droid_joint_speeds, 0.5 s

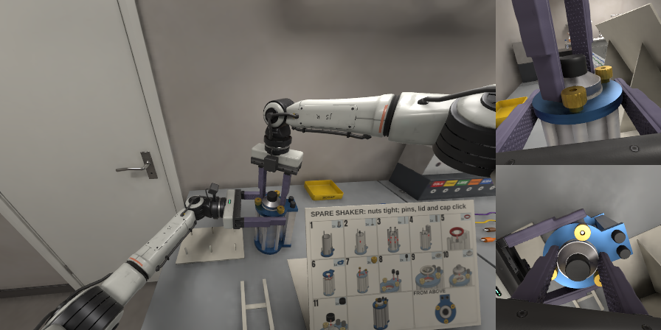R joints 113 13 -115 65 -61 83 -103, 559 -96 195, 0 0 -100, -53 -85 0, 56. L joints 47 7 -38 55 -61 66 -87, 555 -115 164, -3 -100 0, -100 3 0, 100. Torso joints 401. Base. Camera 161 -4 537, 87 -4 -48, -4 -100 0

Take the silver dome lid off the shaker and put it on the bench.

[0.13, 0.05, 0.04, 0.14, 0.05, 0.06, -0.14, 0.64, 0.00, 0.00, 0.00, 0.00, 0.00, 0.00, 0.00, 0.29, 0.001, 0.000, 0.000, 0.000]
